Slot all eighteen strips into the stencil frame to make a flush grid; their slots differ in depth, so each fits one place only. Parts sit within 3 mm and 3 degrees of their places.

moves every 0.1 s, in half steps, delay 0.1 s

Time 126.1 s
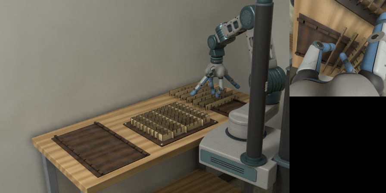C522 R584672693499600500463500593025t500478657i624500638m500522657r376500638e610569637

R533512524500468497500
R517514511501484499500
R506512503
R500510500
R497506500
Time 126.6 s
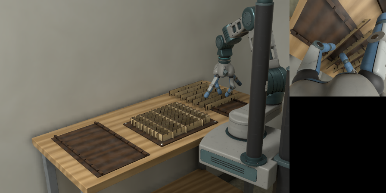C522 R592675699500600499440501580025t500478657i624500638m500522657r376500638e612572641

R499504501500500500500
R500500500
hold
hold
R500510500t500505500m500495500
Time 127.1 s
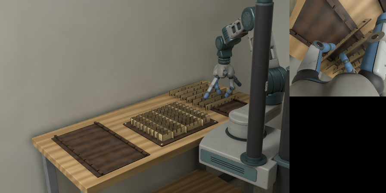C522 R592676699500600500440501580025t500478657i624500638m500522657r376500638e612572642

R500520500
R500526500t500505500m500495500
R500526500t500505500m500495500
R500522500t500505500m500495500
R500514500t500505500m500495500
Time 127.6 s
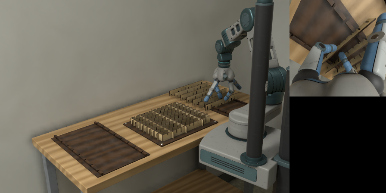C522 R592681699500600499440501580013t500484658i624500638m500516657r376500638e611573644

Rt500505500m500495500
Rt500505500m500495500
Rt500506500m500495500
R500498500t500506497m500492496
R500488500t500516489i497500503m500474482r503500503
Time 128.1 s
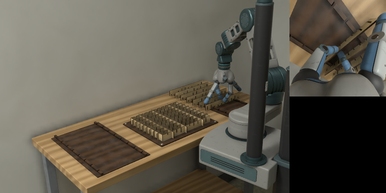C522 R592683699500600500440501580001t500491658i624500638m500511658r376500638e610574645

R500476500t500526479i494500506m500460465r506500506
R500460500t500528477i493500506m500458461r507500506
R497452500t500528478i492500506r508500506
R491456494500504500500t500528479i493500506r507500506
R482468487500510500500i493500505r507500505
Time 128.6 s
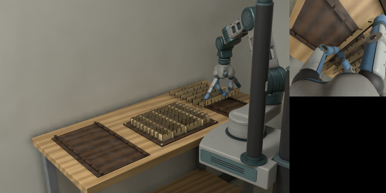C522 R592675699500600500440500580000t500492656i619500643m500508657r381500643e612571641

R456484468500524500500i493500505r507500505
R429494449500540500500
R406498432501554501500
R392500424501562501500i493500505r507500505
R388500420501564501500
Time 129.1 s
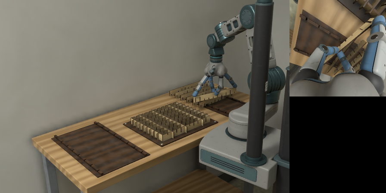C522 R578670689500600501465499594000t500492656i617500644m500508657r383500644e608568634

R387500418501564501500e465498485
R388500417501566501500e460502492
R389500418500566500500e453502496
R387500418500566500500
R385500420501566501500
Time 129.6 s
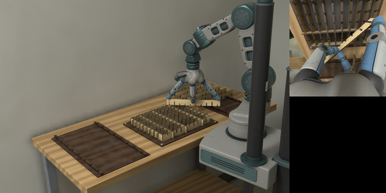C522 R548670667501600503525497597000t500492656i617500644m500508657r383500644e597567631

R389500421501564501500
R398500427500558500500i493500505r507500505
R416500439500548500500
R436502454501538501500
R462504473500524500500
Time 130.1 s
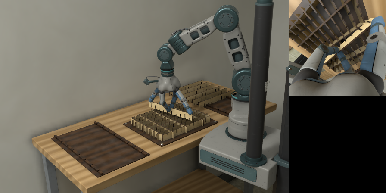C522 R520671648504600503572495569000t500492656i616500645m500508657r383500644e577569630

R482506487499512501500
R493510496
R499510499
R500508500
R501506501
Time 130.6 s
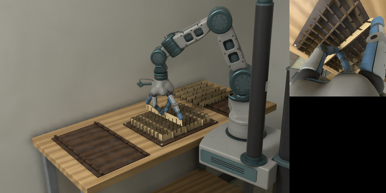C522 R514673644504600503580495560000t500492656i616500645m500508657r383500644e572570630

hold
R500500500
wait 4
Rt500527480m500458461
hold
hold
R500502500
R500506500
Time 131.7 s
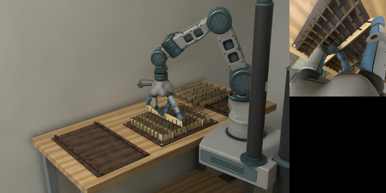C522 R514673644504600503580496560000t500492656i616500645m500508657r383500644e572570630

R500508500
R500510500
R500510500
R500510500
R500510500
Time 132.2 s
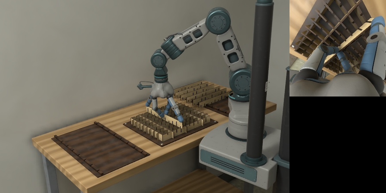C522 R514676644504600503580495560000t500492656i616500645m500508657r383500644e570570630

R500512500
R501512499
R500512500
R500514500
R500512500
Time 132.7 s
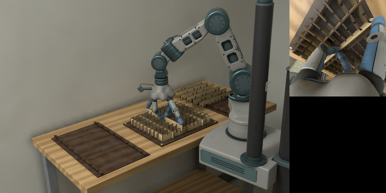C522 R514679644503600503580495560000t500492656i617500644m500508657r383500644e569571630

R500510500
R500510500
R500510500
R500510500
R500506500
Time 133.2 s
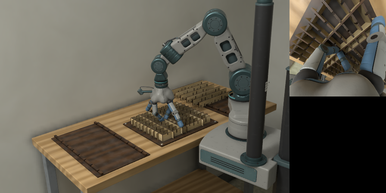C522 R514682644504600503580496560000t500492656i617500644m500508657r383500644e567572631

R500502500t500527481i493500505m500458460
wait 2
Rt500515491i497500503m500475483r503500503
R500498500t500500499i501500500m500501500r499500500
R500496500t500498500m500502500
R500494500t500496500i498500501m500504500r499500499
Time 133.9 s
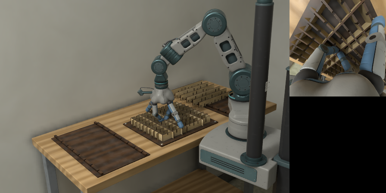C522 R514682644504600503580496560000t500491657i617500644m500509657r382500644e567572631

R500486500t500490500m500510499r499500499
R500478500t500488500i504500496m500513499r497500497
R503468503500498500500t500492500i507500494m500510500r496500496
R509462508500494500500t500497501m500504501r496500496
R528466525500484500500i504500497r497500497
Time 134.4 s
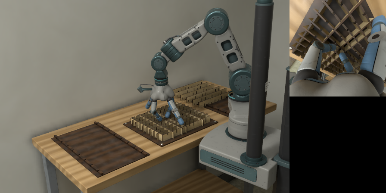C522 R514677644503600503579496561023t500479657i619500642m500521657r379500641e570571630

R548476545499470501500r498500498
R571486565499456501500i501500499
R587496578499446501500i501500499
R594500585499442499500
R594500587499440499500
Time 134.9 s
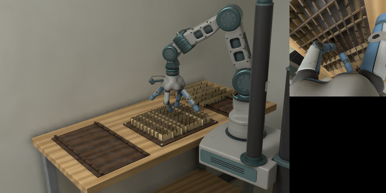C522 R529672657501600503556497583024t500478658i624500639m500522658r377500639e584568632

R594500587500438500500
R596500587500440500500
R596500587499440499500e542510520
R594500587499440499500
R595500586499440499500
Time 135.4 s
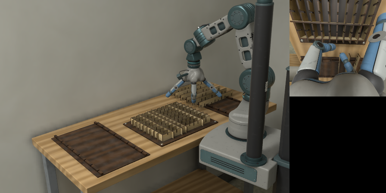C522 R555672680500600501503499600024t500478658i624500638m500522658r377500638e597568636

R594500587500440500500
R588502582500442500500
R581502575501448499500
R561506558500460497500
R543510539500472497500
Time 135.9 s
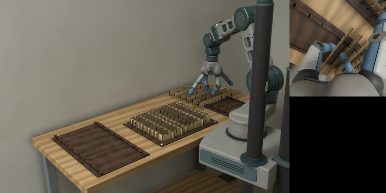C522 R579672702499600500451500587024t500478658i624500638m500522658r377500638e605572645

R521514521501484499500
R509514508
R501512501
R500508500
hold
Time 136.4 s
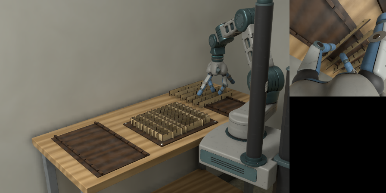C522 R586675708500600499440501580024t500478658i624500638m500522658r377500638e606575649

hold
hold
R500510500t500505500m500495500
R500520500
R500526500t500506500m500494500
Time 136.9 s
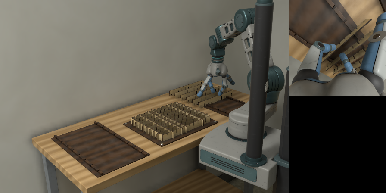C522 R586677708500600500440501580020t500481658i624500638m500520658r377500638e606575650

R500526500t500506500m500494500
R500520500t500506500m500494500
R500514500t500506500m500494500
Rt500506500m500494500
Rt500505500m500494500
